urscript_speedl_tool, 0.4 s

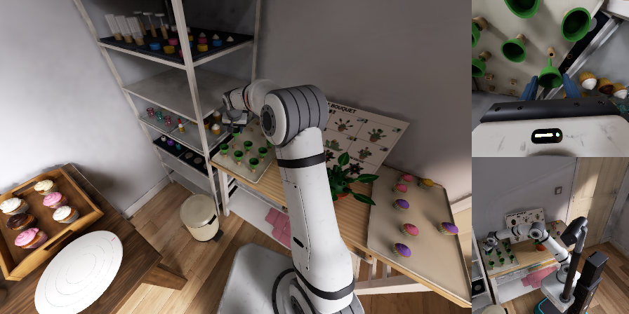R -3 509 657, 3 94 35, -100 0 9, 49. Base. Camera 641, 0 74 68, 100 0 0

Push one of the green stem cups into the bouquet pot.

speedl(in_tool([0.049, -0.189, -0.189, 0.13, 0.01, 0.39]), a=5)
rq_move(163)
set_base([0.000, 0.000, 0.000])
